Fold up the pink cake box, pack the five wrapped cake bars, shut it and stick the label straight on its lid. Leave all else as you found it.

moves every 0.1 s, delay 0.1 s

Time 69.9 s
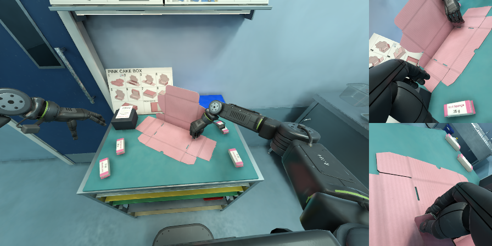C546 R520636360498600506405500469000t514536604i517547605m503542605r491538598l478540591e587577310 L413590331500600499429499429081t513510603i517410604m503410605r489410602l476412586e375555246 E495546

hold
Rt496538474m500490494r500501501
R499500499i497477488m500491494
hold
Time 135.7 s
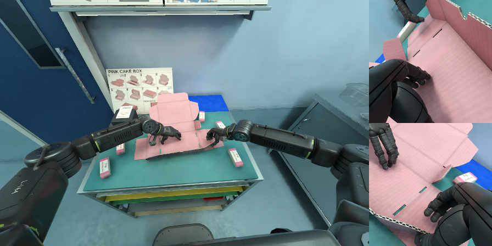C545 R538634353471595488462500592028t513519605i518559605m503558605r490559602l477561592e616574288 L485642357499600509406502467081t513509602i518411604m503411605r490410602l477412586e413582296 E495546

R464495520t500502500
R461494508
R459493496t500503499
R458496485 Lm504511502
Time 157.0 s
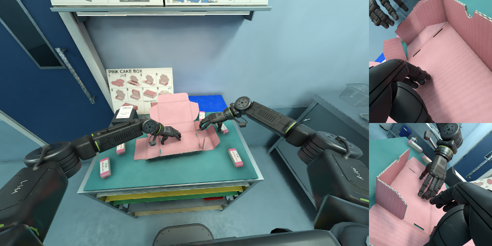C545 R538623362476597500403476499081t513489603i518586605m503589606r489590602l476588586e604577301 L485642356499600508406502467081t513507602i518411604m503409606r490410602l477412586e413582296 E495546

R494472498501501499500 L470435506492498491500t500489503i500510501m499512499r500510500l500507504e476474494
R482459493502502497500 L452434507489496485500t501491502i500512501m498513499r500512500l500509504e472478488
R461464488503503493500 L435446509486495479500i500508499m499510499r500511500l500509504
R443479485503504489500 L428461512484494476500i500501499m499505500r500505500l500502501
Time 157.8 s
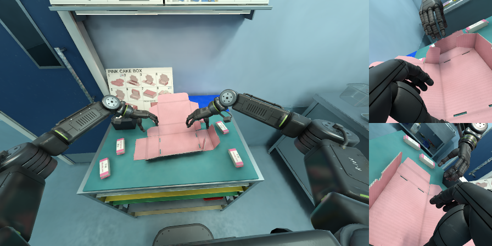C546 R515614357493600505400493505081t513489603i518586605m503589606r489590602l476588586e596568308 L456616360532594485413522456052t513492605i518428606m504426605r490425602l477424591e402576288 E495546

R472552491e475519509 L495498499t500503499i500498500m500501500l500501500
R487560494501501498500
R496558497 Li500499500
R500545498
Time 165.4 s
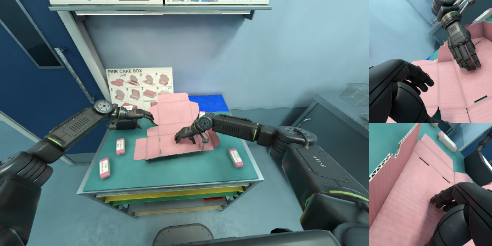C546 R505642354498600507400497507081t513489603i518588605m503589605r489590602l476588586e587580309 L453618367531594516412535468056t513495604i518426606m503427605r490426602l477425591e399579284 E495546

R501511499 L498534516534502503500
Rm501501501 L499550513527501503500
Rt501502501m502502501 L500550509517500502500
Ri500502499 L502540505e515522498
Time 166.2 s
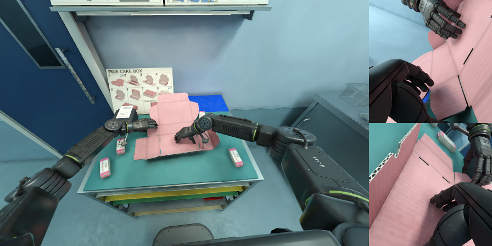C545 R505642355497600508400497508081t513488603i518589604m503589605r489590602l476588586e587581310 L456636374529581552410541487057t513496604i518426606m503427605r490426602l477425591e405594281 E495546

Ri500501500 L518490495t500494500i500501500m500501500r500506500l500505501
Ri500499500m501503501 L513480488t501483500i499506500m500503500
L515475484499499501500t503469496i499512499m500506499
Rt500505501m501504501 L519476484498498503500t504466495i499514499m500507499
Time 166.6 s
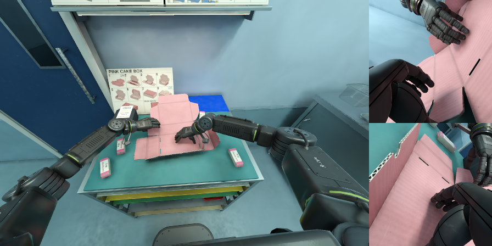C545 R505642355497600508400496508081t513488602i518589604m503588605r489590602l476588586e587581310 L460633372528581552409540487050t511492604i517430606m504429605r490431602l477429592e405593281 E495546

L523479487498498504500t504469490i500514497m500508498
Rt501506501 L526483490498498504500t502483494i500508499m500504499
Rm501503500 L529488495t501485494i500512497m500510499r500502500l500502500e500484512
Rt501506501 L531494500t500496499i500508498m500510499r500507500l500508500
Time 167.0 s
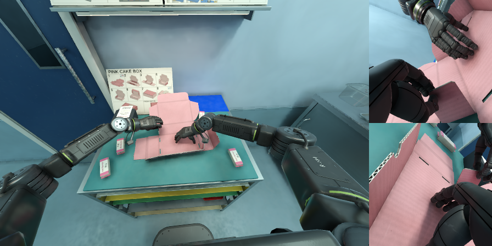C545 R505642355498600508400497508081t513490603i518589604m503590605r489590602l476588586e587580310 L468626368523583551408535483002t515458597i517447603m504439604r490432602l477430592e400587281 E495546

L531500504t499504503i500503500m500508500r500512500l500513500
Rt500505501 L531503507500500500500t499508504i500499501m500502501r500514500l500514500
Rt500504501 L528508509t499510505r500511500
Rm501502501 L523511511t498521506i501493502m500496502r500499500l500498499
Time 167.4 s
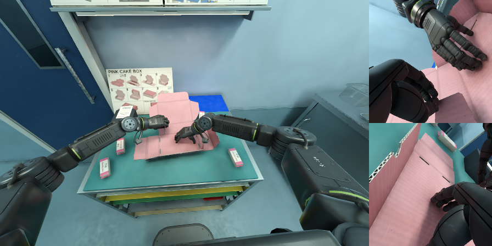C545 R505642355498600508400498508081t513489602i518589604m503590605r489590602l476588586e586580310 L477627370522583551408535483006t514465601i517448604m504446604r490447602l476445592e404586286 E495546

R499500500500500500500 L499500500t499520504
Lt499517502
Lt500510500i500499500
R499501499
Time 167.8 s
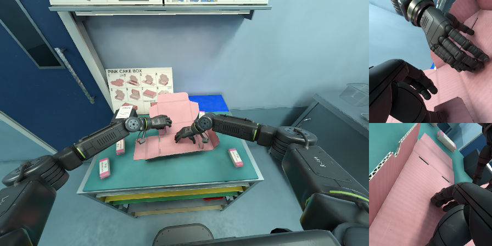C546 R505641355498600508400497508081t513490603i518589604m504591606r489590602l476588586e587580309 L477627370522583551408535483031t512486605i518442605m504443605r490442602l476440591e404586285 E495546

Rm499500500 Lt500501500
Lt500498500
Rm499499500 Lt500496500
Lt500495500
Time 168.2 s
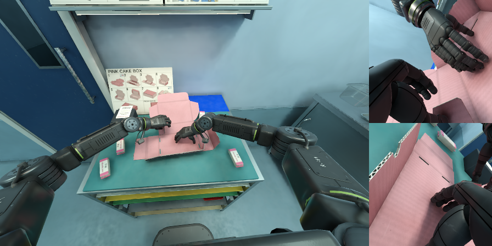C546 R505641355498600508400498508081t513491603i518589604m504592606r489590602l476588586e587580309 L477627369522583551408535483031t512487605i518443605m504443605r490442602l476440591e404586285 E495546

Rm499498500 Lt500494499
R500504499 L504502501t500494499
R500510499499500499500m499497500 L511506506t500494499
R500514498 L515508508t501495499
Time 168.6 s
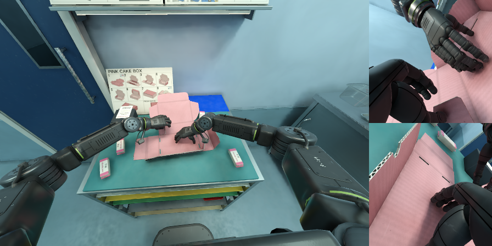C546 R505641355499600508400498508081t513491603i518589604m503591605r489590602l476588586e587580309 L478627370522583551408535483026t512481604i518443605m504443605r490442602l476440591e405587286 E495546

R500514498 L513506507
Rm500497501 L503500500499500501500t501497500
Rm501497502 L488488490499499502500
L476475481498497505500
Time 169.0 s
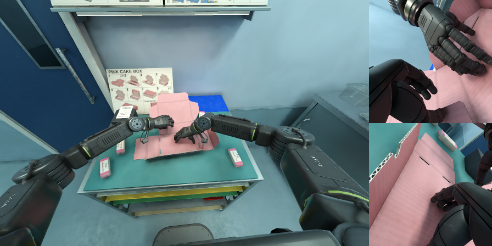C545 R504642355499600508400498508081t512490603i518589604m503590604r489590602l476588586e586581310 L480628371521584551408534483022t513477604i518443605m504443605r490442602l476440591e406587288 E495546

L468463477497495509500
L469463474493491509500t500502500i500499500m500499500r500499500l501499500
Rm501497503 L475473473487483503500
L483485472482476496500t500503500
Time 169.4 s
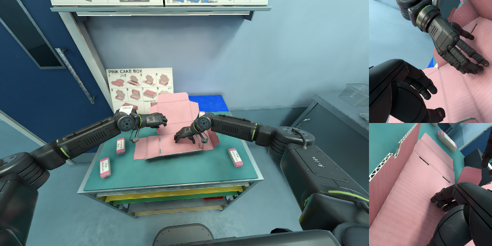C545 R505642356499600508400498508081t512489603i518589604m503590604r489590602l476588586e586581310 L471618364512587548407526476023t513478604i518442605m504442606r490442602l477440591e398579285 E495546

L488494472479471491500
L490497472479470489500
L490498473479469488500
Rt502504500m501497502 L490499472479469488500
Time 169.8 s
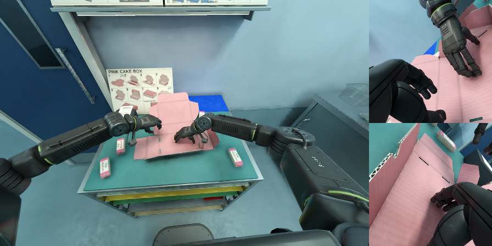C545 R505642356498600508400497508081t512489603i518589604m503590605r489590602l476588586e586581310 L467616355507595531421525444026t513480604i518442605m504442606r490441602l477439591e392576279 E495546

L490499472479468488500e490501484
Rt502504501 L490501471479468488500
Rt502505501m501497502 L490502470479468487500
L489508467480468487500
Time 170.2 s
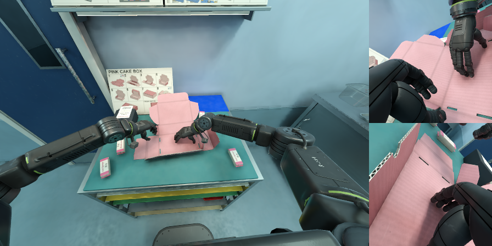C545 R504642356498600508400497508081t512489602i518589604m503590605r489590602l476588586e586581310 L463616343514598511453516413026t513480604i518442605m504442606r490441602l477439591e388577272 E495546

L490515462481468486500
L490521460484470487500
Rm501496502 L492523463487474489500
L494527471491481492500
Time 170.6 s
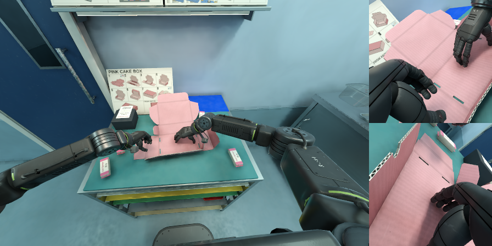C545 R505642356498600508400497508081t512489602i518589604m503590605r489590602l476588586e586581310 L461620332525597500482505402026t513480604i518442605m504442606r490441602l477439591e385579266 E495546

L497535483495488495500
L498540494
Rm502496502 L499539503
L499532507
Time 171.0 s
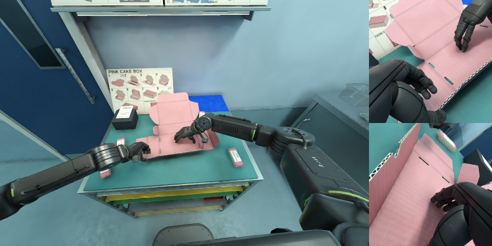C545 R505642356498600508400497508081t512489602i518589604m503590605r489590602l476588586e586581310 L460631327531595499496500400026t513480604i518442605m504442606r490441602l477439591e384582260 E495546

hold
L500510503
hold
hold
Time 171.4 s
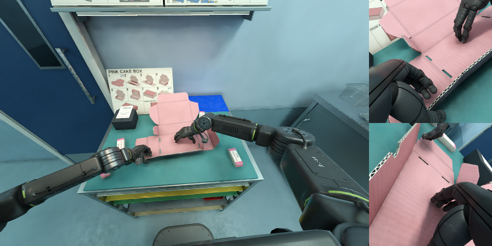C545 R505642356498600508400497508081t513489602i518589604m504590605r489590602l476588586e586581310 L460637328531595499496500400026t513480604i518442605m504442606r490441602l477439591e386586260 E495546

Rm501495502
hold
hold
hold
L500501503
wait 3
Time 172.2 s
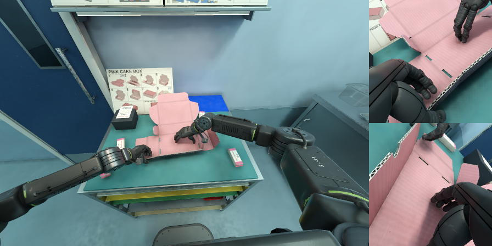C545 R505642356498600508400497508081t513489602i518589604m503590605r489590602l476588586e586581310 L460637329531595499496500400026t513480604i518442605m504442606r490441602l477439591e386586260 E495546

hold
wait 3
Rm501494502 L497494520e503495513
L496489538
L501487548
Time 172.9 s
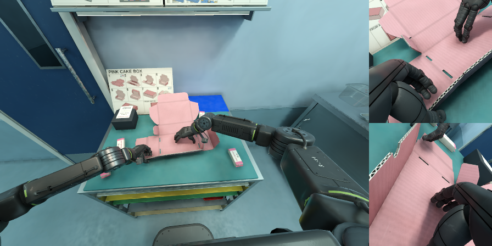C545 R505642356498600508400497508081t512489602i518589604m503590605r489590602l476588586e586581310 L459636331531595499496500400026t513480604i518442605m504442606r490441602l477439591e387585263 E495546

L509489546t500499500
L519492539
L527494532
Rt502505502 L534493519t500497500
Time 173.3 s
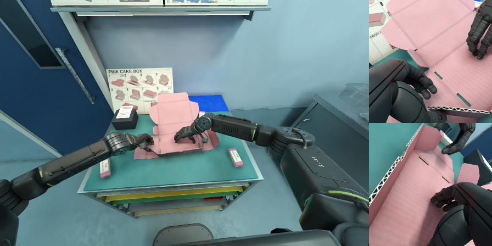C545 R505642356498600508400497508081t513489602i518589604m503590605r489590602l476588586e586581310 L462633345531595498496500400028t513482605i518442605m504442606r490441602l477439591e393587273 E495546

L540491508
Rm502494503 L545495497t500497500
Rt502505501 L547500491
L536503491t501498500e519510513
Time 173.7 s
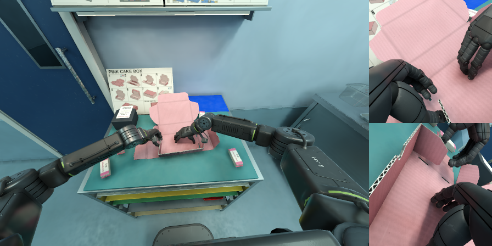C545 R504642356497600508400497508081t513488602i518589604m504589605r489590602l476588586e586581310 L475631348531595499496500400025t511480604i518442605m504442606r490441602l477439591e401591280 E495546

L519502495e510504507
Rm501495502 L496497502
L478493507t502500500
Rt502504501 L467490510t501501500
